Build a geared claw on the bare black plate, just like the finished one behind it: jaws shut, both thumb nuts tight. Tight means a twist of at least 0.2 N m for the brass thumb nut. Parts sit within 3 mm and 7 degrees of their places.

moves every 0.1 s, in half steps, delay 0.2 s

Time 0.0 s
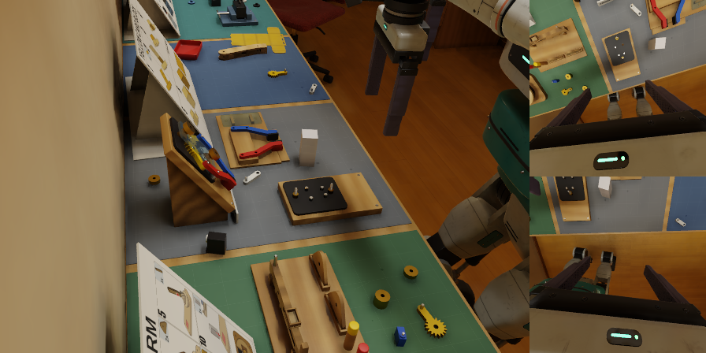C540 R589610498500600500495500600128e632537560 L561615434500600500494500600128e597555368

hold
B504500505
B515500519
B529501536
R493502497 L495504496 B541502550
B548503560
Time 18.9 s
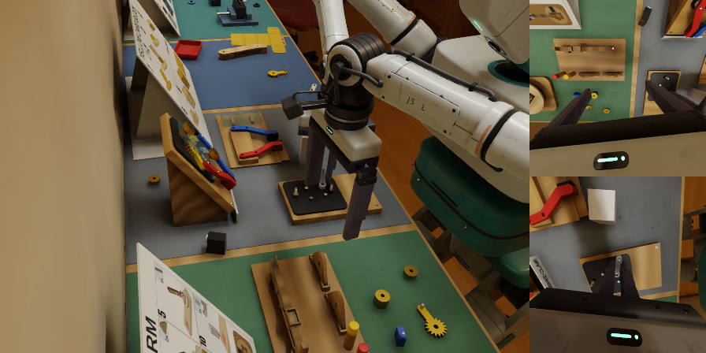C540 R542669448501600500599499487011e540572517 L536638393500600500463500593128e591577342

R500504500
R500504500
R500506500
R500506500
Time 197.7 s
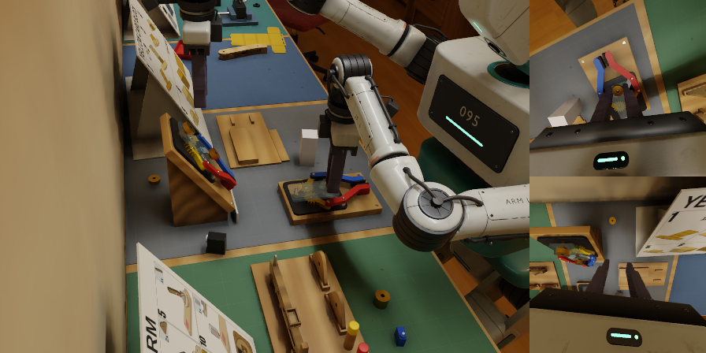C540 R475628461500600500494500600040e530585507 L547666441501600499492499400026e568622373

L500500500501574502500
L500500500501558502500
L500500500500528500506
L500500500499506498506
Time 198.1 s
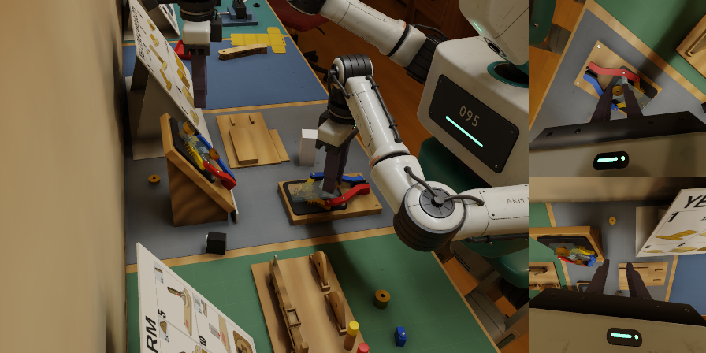C540 R475628461500600500494500600040e530585507 L546666441500600499441500419025e568621373

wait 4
L500500500500500500515
L500500500500500500514
hold
hold
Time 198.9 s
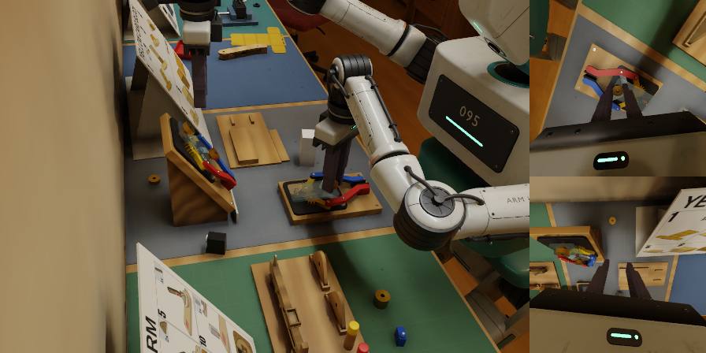C540 R475628461500600500494500600040e530585507 L546666441501600499436500423024e568621373

hold
hold
hold
L500500500500474500500
L500500500500426500500
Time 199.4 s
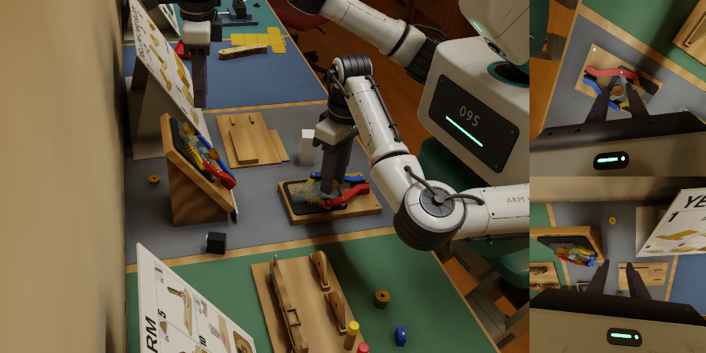C540 R475628461500600500494500600040e530585507 L546666441501600499436500423038e568621373

L500500500500392500500
L500500500500382500500
L500500500500382500500
L500500500499382498500
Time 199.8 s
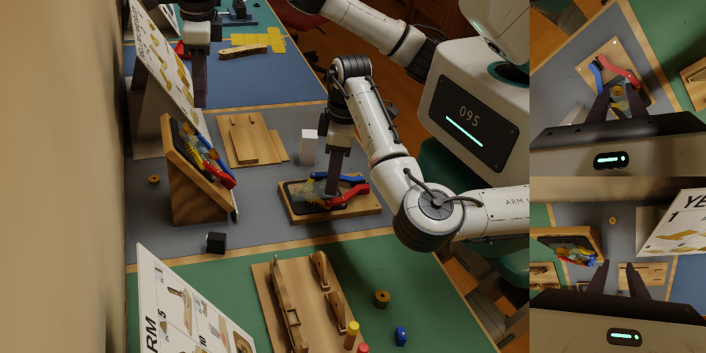C540 R475628461500600500494500600040e530585507 L546666441501600500490500401038e568622373

L498500501499382498500
L498500501498382501500
L500500500498382501500
L502500499500382500500
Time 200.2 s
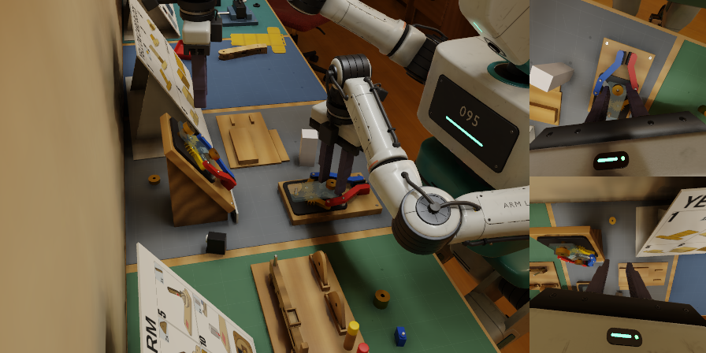C540 R475628461500600500494500600040e530585507 L546666441501600501571499430038e569625374

L500500500500382500500
L501500502499382498500
L501500502499382498500
L500500500500380500500
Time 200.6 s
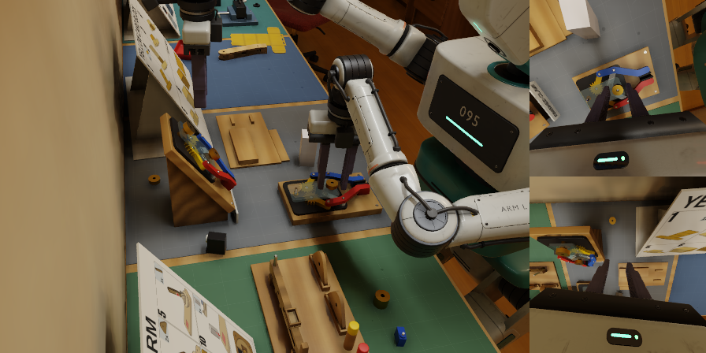C540 R475628461500600500494500600040e530585507 L546666441500600501599500512038e569628375

L500500500500500500500
hold
hold
hold
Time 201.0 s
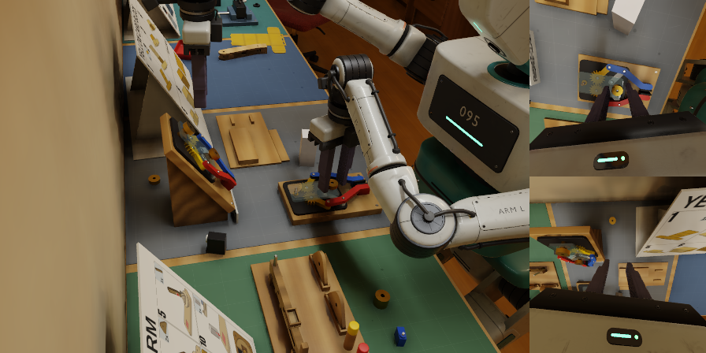C540 R475628461500600500494500600040e530585507 L546666441500600501589499545038e569630376

hold
L500500500
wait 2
Le499488494
Le497466483
Le497448476
Le498440478
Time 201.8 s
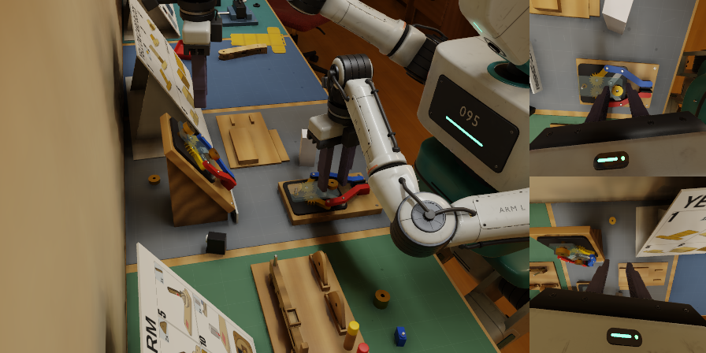C540 R475628461500600500494500600040e530585507 L546666441501600501590499544038e569628375

Re501502502 Le500436481
Le501440487
hold
hold
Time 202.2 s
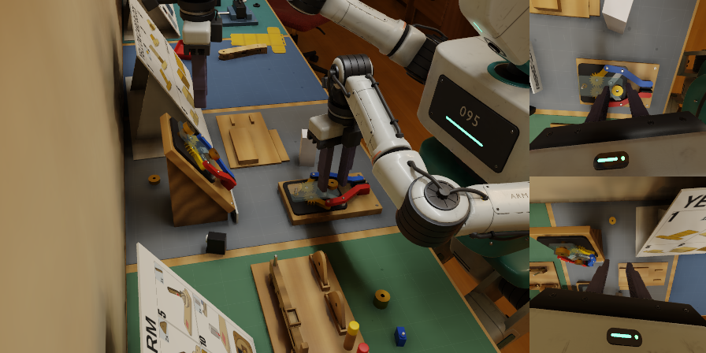C540 R475628461499600500494500600040e530585507 L546666441500600501590499544038e568616371

hold
hold
hold
L500500500500474500500
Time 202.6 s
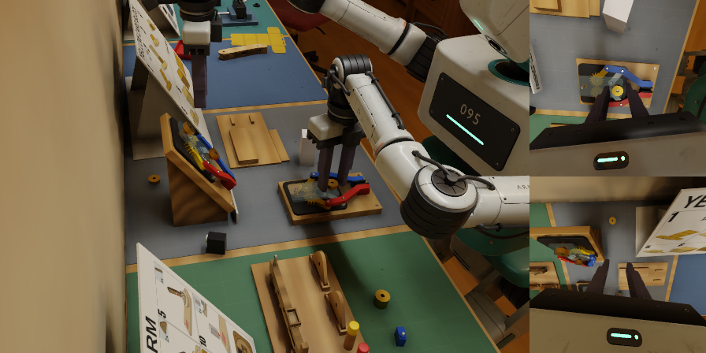C540 R475628461500600500494500600040e530585508 L546666441501600501590499544038e569612370

L499500498500426500500
L499500498500392500500
L500500500500410500500
L502500499500456500500
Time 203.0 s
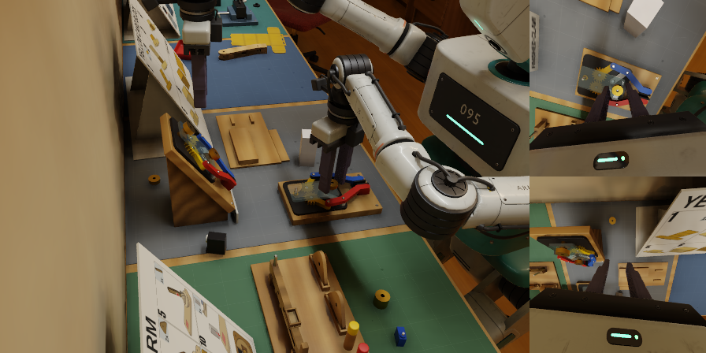C540 R475628461500600500494500600040e530585508 L546666441500600501568499573038e569612370

hold
L500500500
hold
hold
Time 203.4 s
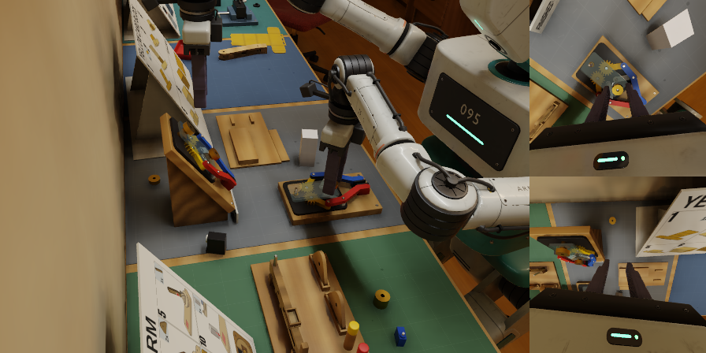C540 R475628461500600500494500600040e530585508 L547666441500600501543499590038e569612370

hold
L500500500500500500496
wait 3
L500500500500500500496
hold
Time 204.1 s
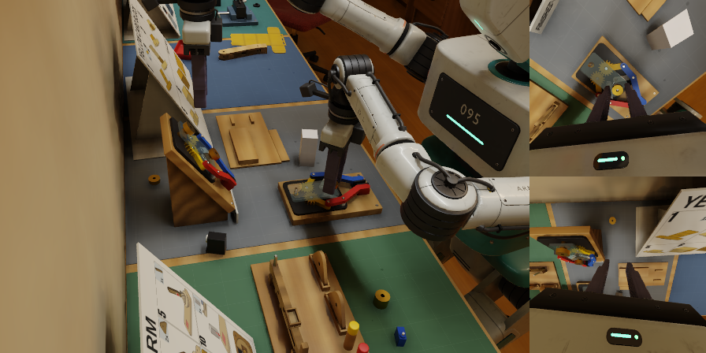C540 R475628461500600500494500600040e530585508 L547666441500600501543499590034e569612370

L500500500500500500496
hold
L498500501500500500496
hold
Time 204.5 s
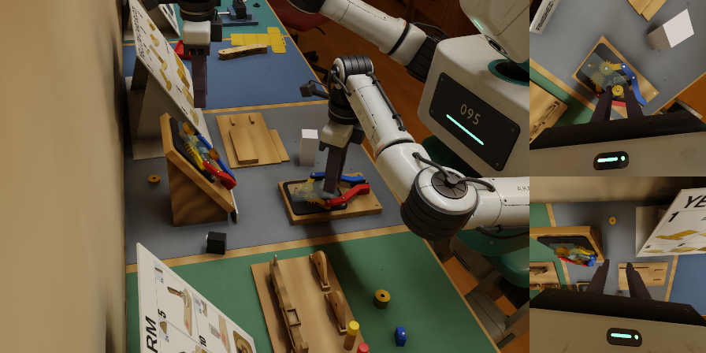C540 R475628461500600500494500600040e530585508 L546666441500600501543499590025e569612370

L498500501500500500496
L500500500
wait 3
L500500500500518500500
L500500500500550500500
L500500500500572500500
L500500500500578500506
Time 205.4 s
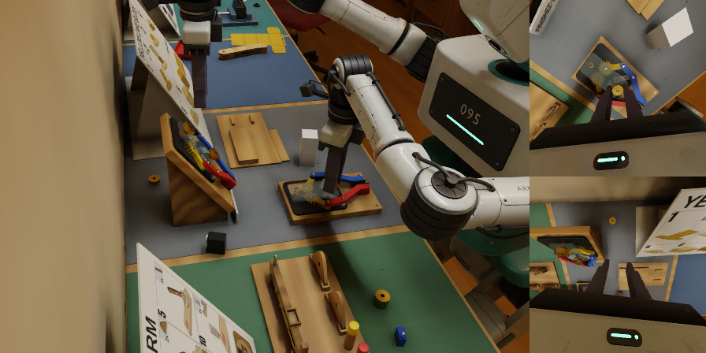C540 R475628461500600500494500600040e530585508 L546666441500600501548499588025e569612370

L500500500500486500500
L500500500500454500506
L500500500500482500506
L500500500500500500506
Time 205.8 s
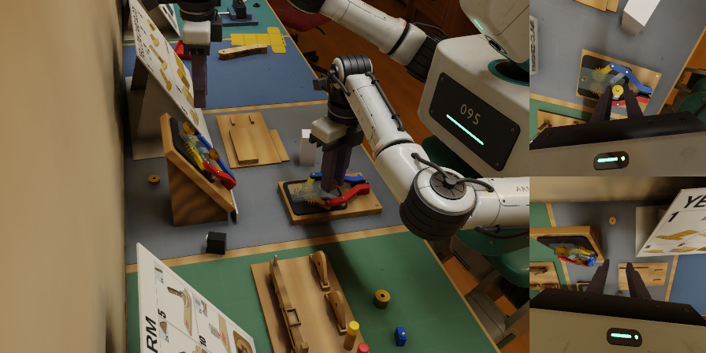C540 R475628461500600500494500600040e530585508 L546666441500600501571499571025e569613370

hold
L500500500500500500515
L500500500500500500514
hold
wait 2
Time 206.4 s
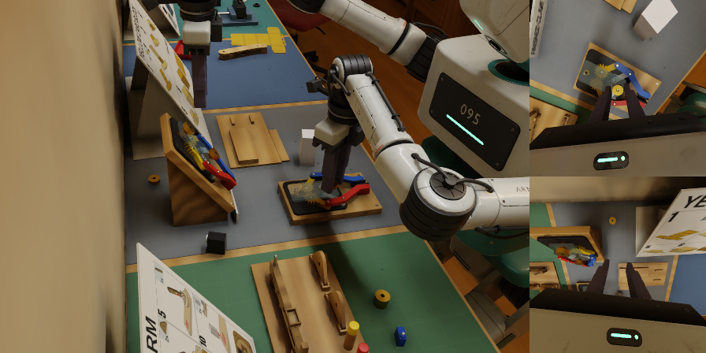C540 R475628461500600500494500600040e530585508 L546666441500600501565499576039e569613370

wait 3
L500500500500498500500
L500500500500496500500
hold
hold
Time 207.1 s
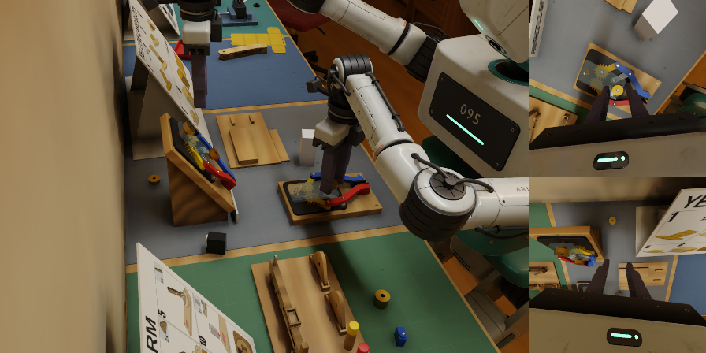C540 R475628461500600500494500600040e530585508 L546666441500600501564499577038e569613370

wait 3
L498500501500500500496
hold
L500500500
L500500500500500500496
hold
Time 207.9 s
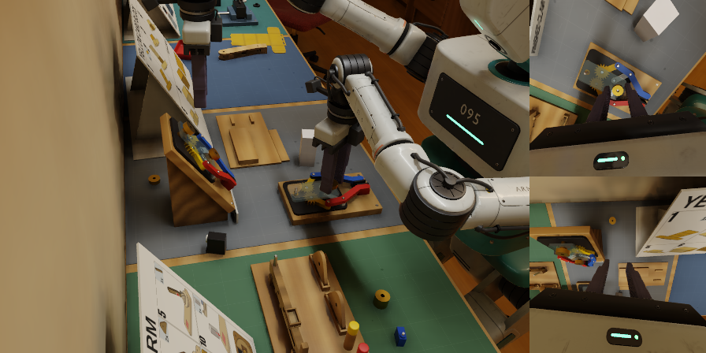C540 R475628461500600500494500600040e530585508 L546666441500600501564499577034e569613370

L500500500500500500496
hold
L500500500500500500496
hold
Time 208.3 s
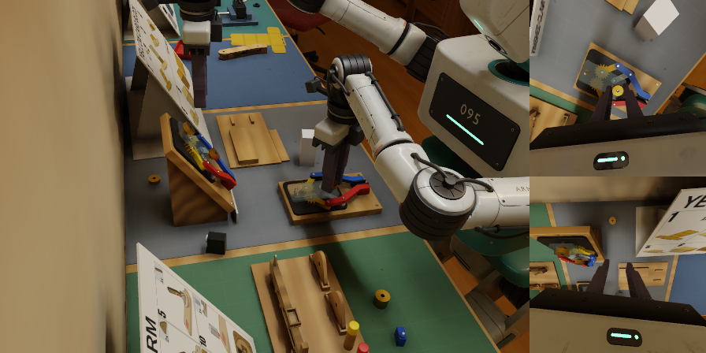C540 R475628461500600500494500600040e530585508 L546666441500600501564499577026e569613370

L500500500500500500496
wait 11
L500500500500504500500
L500500500500514500500
L500500500500522500500
L500500500500520500500
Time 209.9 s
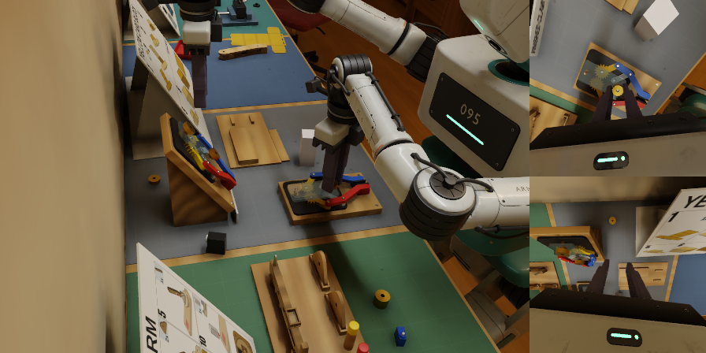C540 R475628461500600500494500600040e530585508 L546666441500600501564499577024e569613370

L500500500500514500500
L500500500500510500500
L500500500500510500500
L500500500500498500500
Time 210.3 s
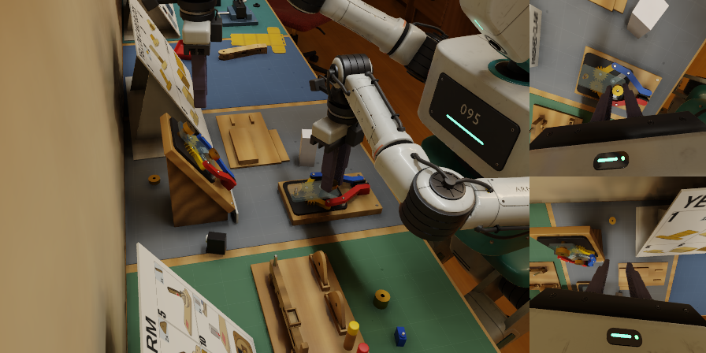C540 R475628461500600500494500600040e530585508 L546666441500600501573499568025e569613370

hold
hold
hold
hold
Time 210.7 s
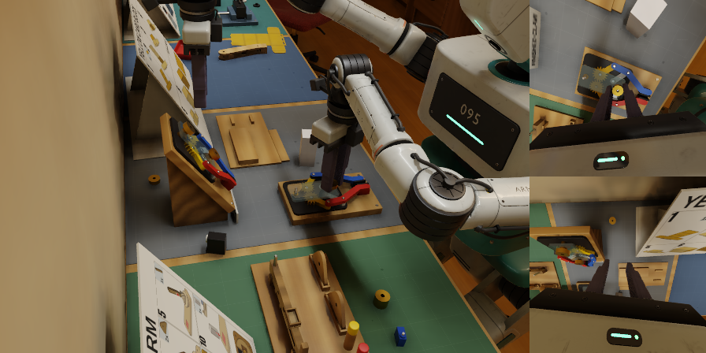C540 R475628461500600500494500600040e530585508 L546666441500600501574499568025e569613370

L500500500500500500515
L500500500500500500513
hold
hold
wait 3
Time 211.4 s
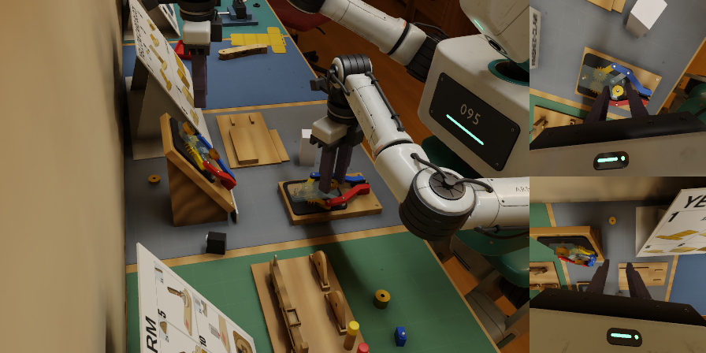C540 R475628461500600500494500600040e530585508 L546666441500600501574499568038e569613370

L500500500500484500500
L500500500500470500500
L500500500500480500500
L502500499500494500500
hold
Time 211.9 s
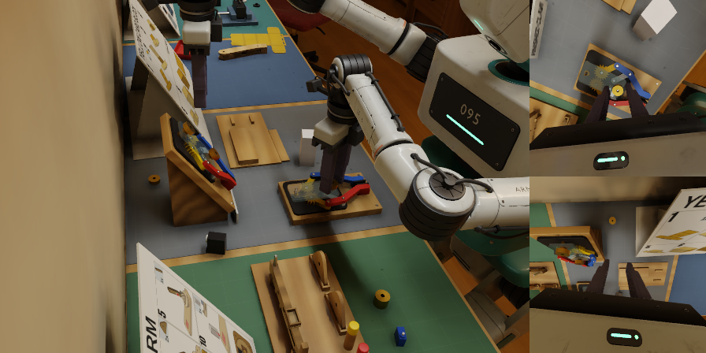C540 R475628461500600500494500600040e530585508 L546666441500600501564499577038e569613370

L500500500
hold
hold
hold
L500500500500500500463
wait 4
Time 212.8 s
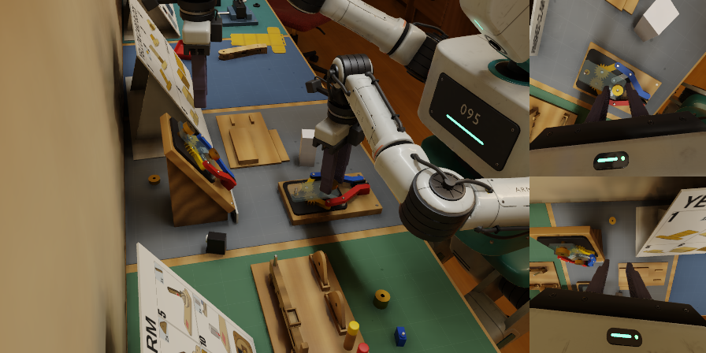C540 R475628461500600500494500600040e530585508 L546666441500600501563499577038e569613370

hold
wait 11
L500500500500506500500
L500500500500514500500
L500500500500520500500
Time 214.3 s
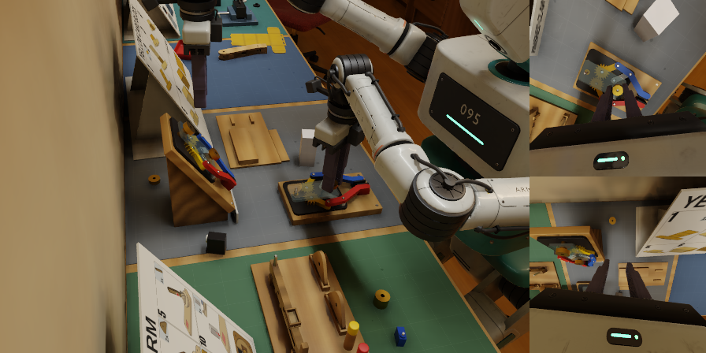C540 R475628461500600500494500600040e530585508 L546666441500600501563499577023e569613370

L500500500500498500500
hold
hold
hold
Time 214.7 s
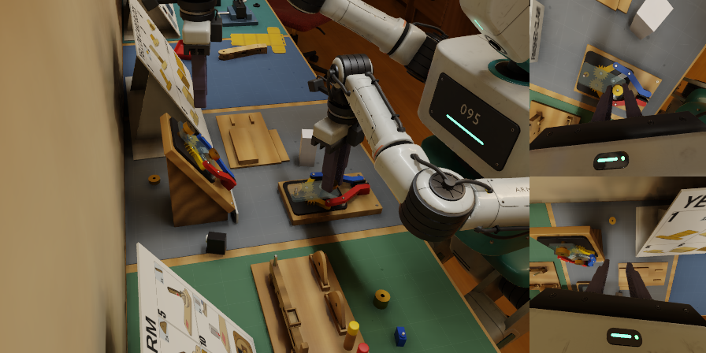C540 R475628461500600500494500600040e530585508 L546666441500600501568499574023e569614370

hold
L500500500500498500515
L500500500500498500514
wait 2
L500500500500500500500
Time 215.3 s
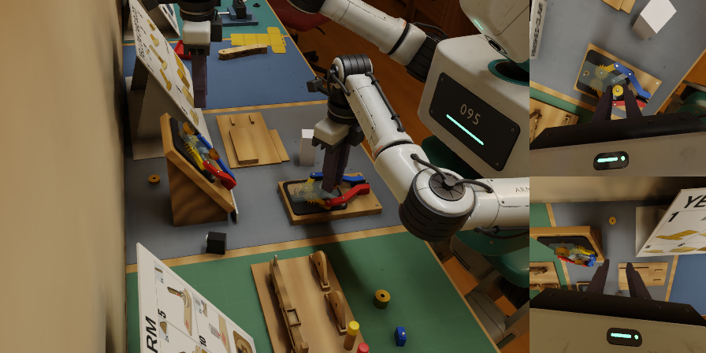C540 R475628461500600500494500600040e530585508 L546666441500600501566499575027e569614370

hold
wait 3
L500490500e500490500
L502480499e502476496
L502476499e502468499
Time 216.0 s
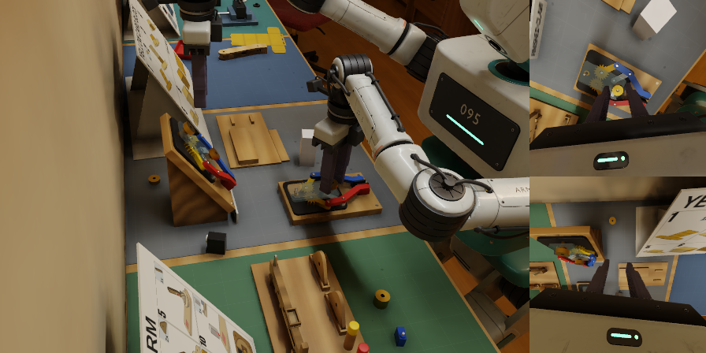C540 R475628461500600500494500600040e530585508 L546666441500600501566499575037e569614370

L500476500e503468498
L500482500e501480502
hold
hold
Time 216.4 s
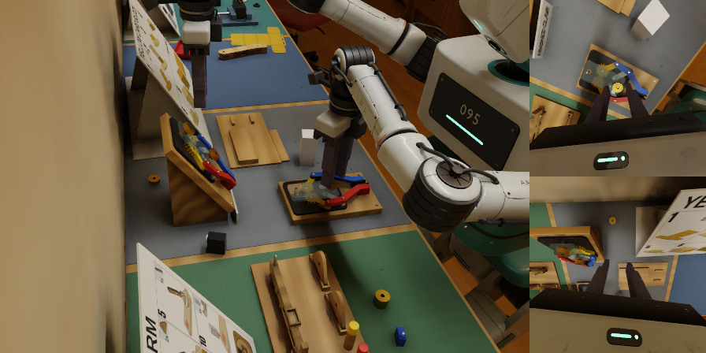C540 R475628461499600500494500600040e530585507 L547661441500600501566499575037e569607370

hold
L501498502500508500521e502486499
L504498502500518500500e503474498
L507496500500526500500
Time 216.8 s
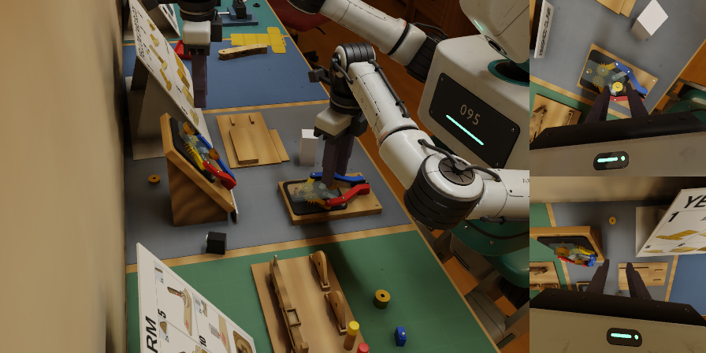C540 R475628461500600500494500600040e530585507 L547661441500600501566500575037e569607370

L510496501500532500500
L511496503500536500500
L511498503500536500500
L511498503500536500500
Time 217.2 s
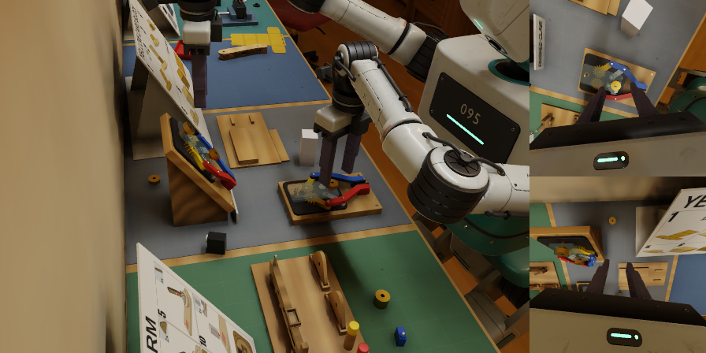C540 R475628461500600500494500600040e530585508 L548660441500600500579500562058e569604370

L511498503500536500500
L510496505500536500500
L510496505500536500500
L509496504500536500500
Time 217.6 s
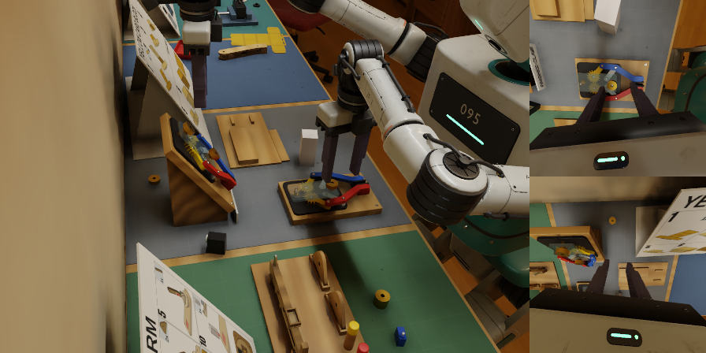C540 R475628461500600500494500600040e530585508 L550659441500600500593500538058e569605370

L510496501500536500500e502492499
L511496503500536500500e503480498
L511496503500536500500e505472497
L511498503500536500500
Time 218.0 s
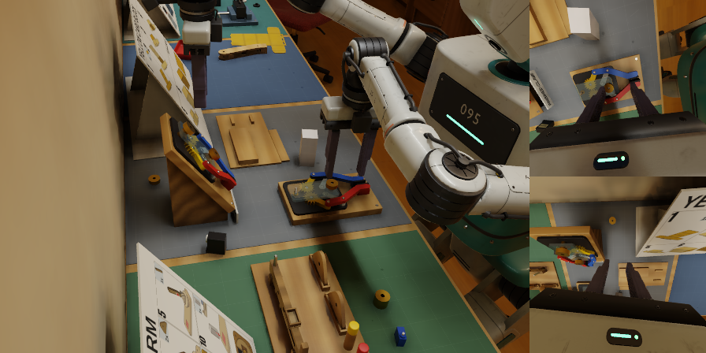C540 R475628461500600500494500600040e530585507 L553658442500600500599500511058e569604370

L509498504500534500500
L509498504500534500500
L509498504500536500500
L511498503500536500500
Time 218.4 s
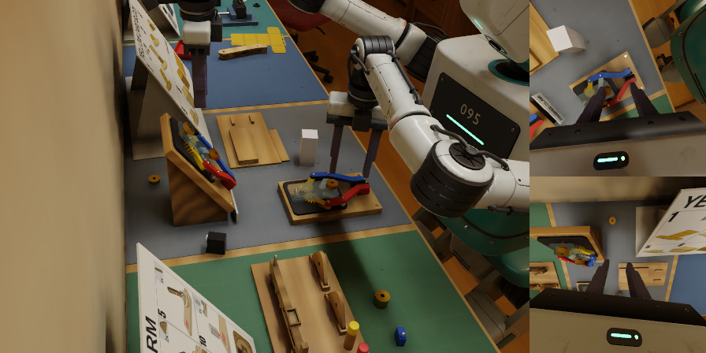C540 R475628461500600500494500600040e530585508 L555658443500600500599500483058e570601370

L511498503500536500500
L511500503500536500500
L509502504500536500500
L508502502500534500500
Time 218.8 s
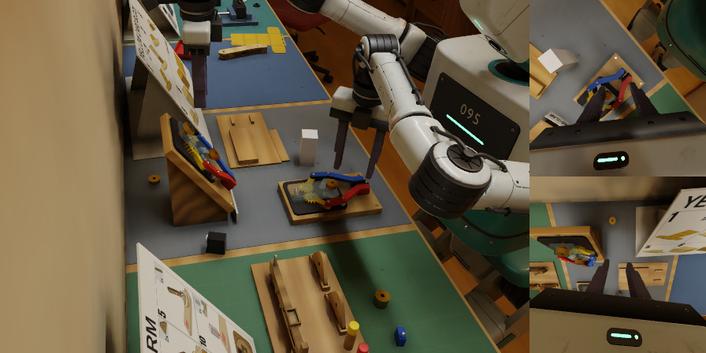C540 R475628461500600500494500600040e530585508 L557657443500600500590500457058e570602370

L510502501500534500500
L511502503500536500500e500500500
L509504504500536500500e503484501
L509504504499536498500e504476500
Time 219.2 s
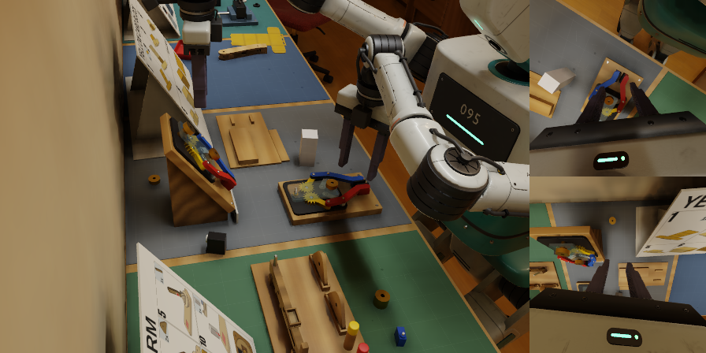C540 R475628461500600500494500600040e530585508 L559658444500600500575500434058e569603371

L510504501500536500500e502490499
L510506501500536500500e500500500
L510510501500534500500
L509514504500534500500
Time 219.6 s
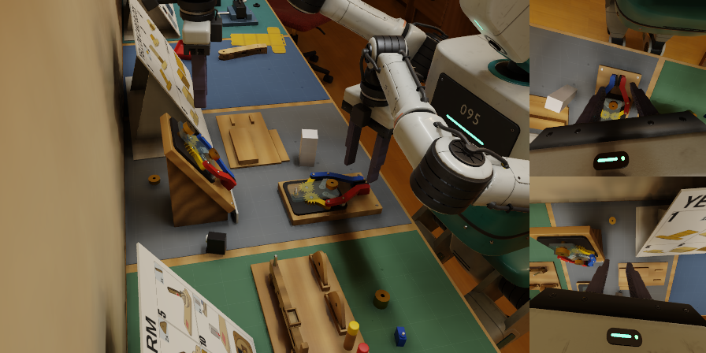C540 R475628461500600500494500600040e530585508 L562659445500600500554500416058e570601371

L509520504500534500500
L507524500500526500500
L503524501500516500500
L501516502
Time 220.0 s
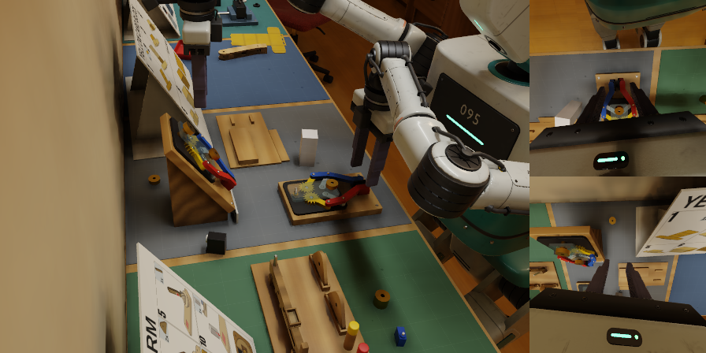C540 R475628461500600500494500600040e530585507 L564662445500600500530500405058e569603371

hold
hold
hold
L499502498
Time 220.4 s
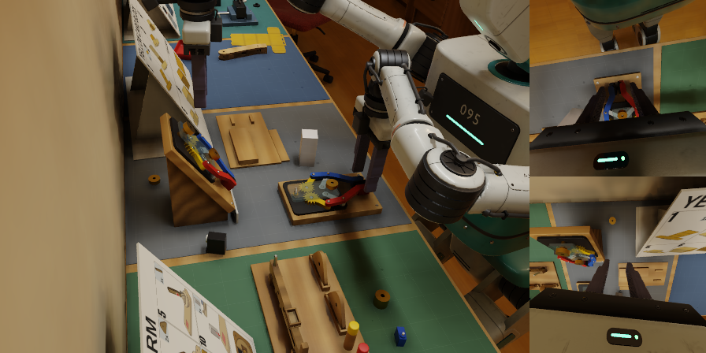C540 R475628461500600500494500600040e530585507 L564665445500600500523500403058e569605371

L499506498
L499510498
L500510500
L500510500500500500496
L500510500
